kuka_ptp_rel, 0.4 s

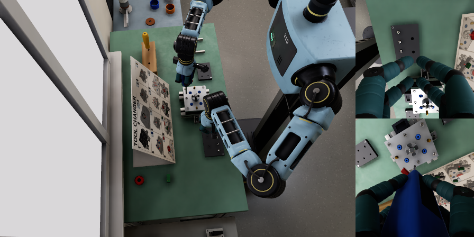R joints 58 29 -73 105 63 -97 6, 420 -68 1080, 0 -1 -100, 44 90 -1, 18, tips 20 -16 129, 19 18 130, -19 17 130, -19 -17 130. L joints 56 50 -85 125 -120 85 71, 341 147 1034, 0 1 -100, 100 -7 0, 3, tips 19 10 131, 19 -10 131, -19 -9 131, -19 10 131. Torso joints 917. Base. Camera 482 577 2106, -1 -41 -91, -100 8 -2

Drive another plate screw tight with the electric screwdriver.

R: PTP_REL {A1 -0.13, A2 -1.44, A3 -0.47, A4 -1.23, A5 -0.58, A6 0.29, A7 0.30}
R: GRIP(3.1)
